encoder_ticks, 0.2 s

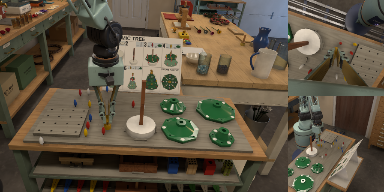R joints 35 13 134 0 33 135, 427 -278 71, 0 0 -100, -18 98 0, 6. Torso joints 5. Camera -282 -390 613, 85 -3 -52, 0 -100 6
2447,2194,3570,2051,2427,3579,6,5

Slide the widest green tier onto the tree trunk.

2447,2196,3574,2050,2421,3579,0,5
